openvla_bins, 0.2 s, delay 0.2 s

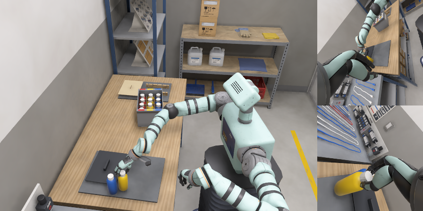R -195 359 1442, -25 75 61, -84 14 -52, 26, tips 13 15 104, 18 54 105, 4 53 105. L 119 338 1161, -4 78 63, 60 52 -61, 12, tips 12 -27 105, 17 -52 105, 4 -51 106. Base. Camera 1307, -1 -80 -60

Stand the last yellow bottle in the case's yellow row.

128 96 109 128 129 129 34 128 129 128 128 128 128 128 128 128 128 128 128 128 128 128 37 128 128 128 128 128 128 128 128 128 128 128 128
